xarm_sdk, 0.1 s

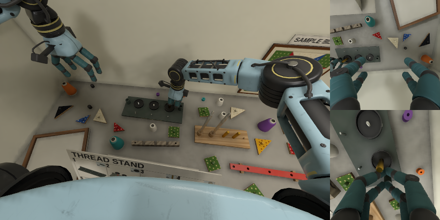R 501 -18 65, 0 0 -100, 94 -35 0, 0, tips 16 -3 129, 19 6 129, -19 4 132, -19 -5 131. L 434 313 314, 0 0 -100, 13 99 0, 80, tips 18 48 131, 19 -48 131, -19 -49 131, -19 48 131. Base. Head 5 59. Camera 121 2 625, 51 5 -86, 9 -100 0
right.set_servo_cartesian([500.9, -18.4, 65.2, 179.9, 0.0, 69.6])
right.set_gripper_position(0)
right.move_thumb(16.1, -2.6, 128.6)
right.move_index(18.6, 6.2, 129.3)
right.move_middle(-18.6, 4.3, 131.7)
right.move_ring(-18.6, -4.9, 131.1)
left.set_servo_cartesian([434.0, 312.7, 314.5, 179.9, 0.1, 172.7])
left.set_gripper_position(612)
left.move_thumb(18.1, 48.2, 130.8)
left.move_index(18.6, -48.4, 130.9)
left.move_middle(-18.6, -48.5, 131.0)
left.move_ring(-18.6, 48.4, 131.2)
base.move(0.0, 0.0, 0.0)
head.move(4.9, 58.9)

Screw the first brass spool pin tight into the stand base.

right.set_servo_cartesian([496.8, -8.8, 65.7, 180.0, 0.0, 57.1])
right.move_thumb(18.5, 18.3, 114.3)
right.move_index(18.6, -27.7, 104.2)
right.move_middle(-18.6, -32.8, 100.8)
right.move_ring(-18.6, 32.8, 101.4)
left.set_servo_cartesian([434.1, 314.6, 313.2, 180.1, 0.1, 172.7])
left.set_gripper_position(616)
left.move_thumb(18.2, 48.4, 130.8)
left.move_middle(-18.6, -48.5, 130.9)
left.move_ring(-18.6, 48.4, 131.1)
base.move(0.1, -0.1, 0.0)
